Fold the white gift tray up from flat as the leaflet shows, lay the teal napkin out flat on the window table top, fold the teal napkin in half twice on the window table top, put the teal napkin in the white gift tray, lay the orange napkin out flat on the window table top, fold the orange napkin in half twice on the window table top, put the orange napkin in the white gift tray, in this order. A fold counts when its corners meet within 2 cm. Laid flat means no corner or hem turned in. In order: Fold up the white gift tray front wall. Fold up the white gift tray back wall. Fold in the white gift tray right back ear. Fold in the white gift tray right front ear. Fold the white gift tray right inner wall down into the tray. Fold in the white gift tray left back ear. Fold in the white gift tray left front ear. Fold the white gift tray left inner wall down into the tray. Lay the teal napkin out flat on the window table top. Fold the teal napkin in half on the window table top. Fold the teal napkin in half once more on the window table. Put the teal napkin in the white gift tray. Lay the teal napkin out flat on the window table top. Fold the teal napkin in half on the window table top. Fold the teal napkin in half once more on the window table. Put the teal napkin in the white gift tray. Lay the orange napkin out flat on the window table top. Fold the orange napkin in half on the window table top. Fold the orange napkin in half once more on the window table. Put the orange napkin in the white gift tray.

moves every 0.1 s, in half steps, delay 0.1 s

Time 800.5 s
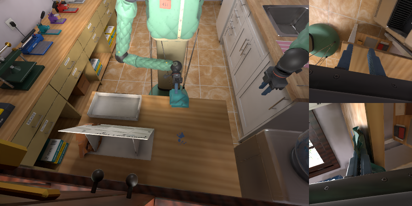C557 R526705402493529404501596529004e416702507 L635658368499600499492499400033e715573461

R498492499504500500500
hold
hold
hold
R494486493507498499500
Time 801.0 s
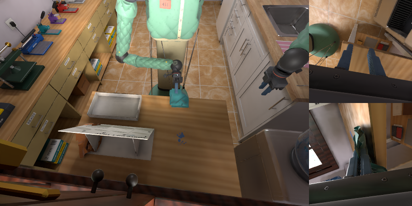C557 R526704402493532405501595532004e417703507 L635658368499600499492499400033e715574461

R492474484513496499500e499500471
R487464473520494499500
R485458468526492500500
R488452467529492499500
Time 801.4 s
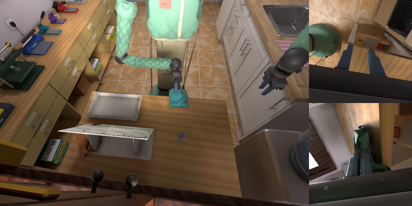C557 R524700398495540408500592540004e416702503 L635658368499600499492499400033e715573461

R489448468529492499500
R483450472526490500500
R477452476525486502500
R470454477523482503500
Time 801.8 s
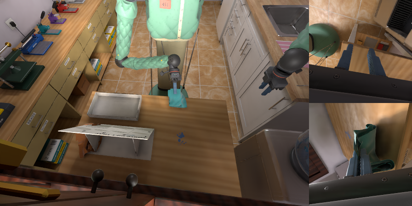C557 R521690391501558418498582558004e417703492 L635658368499600499492499400033e715573461

R467456480522482505500
R465454479522482505500
R469456481523482503500e479480425
R468456483523480503500
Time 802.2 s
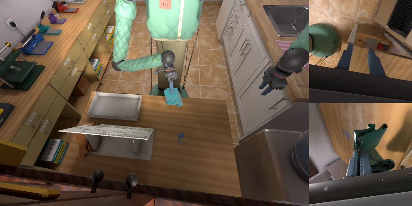C557 R515680386510571430487571569004e412700479 L635658368500600499492499400033e715573461

R467456485522480505500
R463462485519480506500
R458472485516478504500
R453480488513476505500e454468469
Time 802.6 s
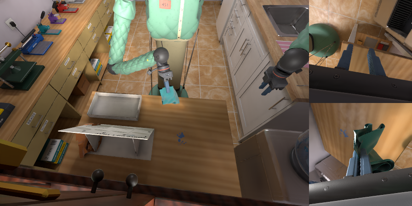C557 R508672382517581444474559577004e406694466 L635658368499600499492499400033e715573461

R447486492510474506500
R445488491509474506500
R445488491509472506500
R447488492509472506500e446460485
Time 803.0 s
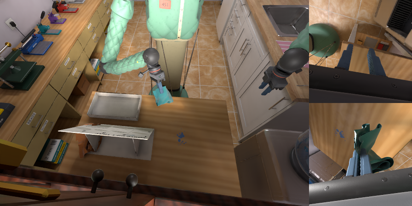C557 R497669379523586454457551575004e394686462 L635658368499600499492499400033e715573461

R447488492509472506500
R447488493509472506500
R447486493509474506500
R445486493508472507500
